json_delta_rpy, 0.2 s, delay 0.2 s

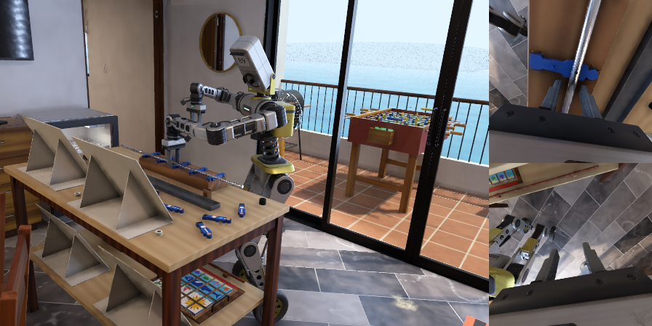R 299 -330 188, 0 0 -100, 51 -86 0, 46. L 483 -3 67, 0 0 -100, 86 50 0, 36. Base. Camera 782 1778 610, -34 -90 -29, -94 34 5

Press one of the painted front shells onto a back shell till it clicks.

{"left": {"position": {"x": 0.7, "y": -0.4, "z": 11.1}}}
